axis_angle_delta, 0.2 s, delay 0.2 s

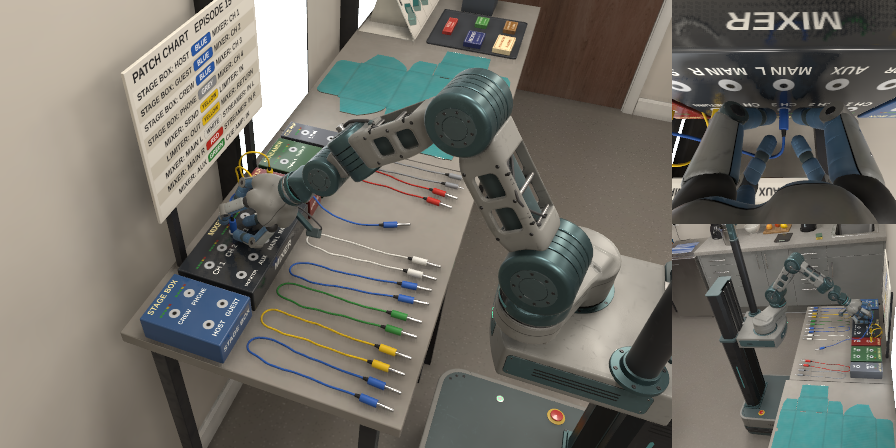R 691 86 941, 73 0 -68, 49 70 52, 37, tips 0 -27 157, 28 0 158, 0 28 157, -28 0 157. Base. Camera 215 845 1758, 24 -69 -68, -94 -35 2

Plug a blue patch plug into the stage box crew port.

position: -3.3 0.0 2.5; rotation: -0.06 1.00 -0.01 3.8; gripper: 3.7; thumb: 0.0 0.0 0.0; index: 0.0 0.0 0.0; middle: 0.0 0.0 0.0; ring: -0.1 0.0 0.0
base: 0.0 0.0 0.0
